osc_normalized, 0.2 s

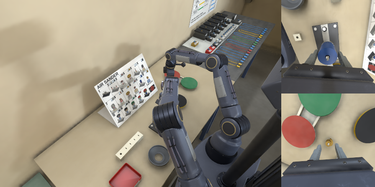R 579 -405 62, 0 0 -100, -65 76 0, 46. L 407 -117 114, 0 0 -100, 97 -23 0, 67. Base. Camera 89 508 969, 44 -54 -72, -77 -63 -1

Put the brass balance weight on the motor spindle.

[0.000, 0.000, 0.000, 0.000, 0.000, 0.000, 0.16, -0.005, 0.002, 0.000, 0.001, 0.000, 0.711, -0.22, 0.000, 0.000, 0.000]
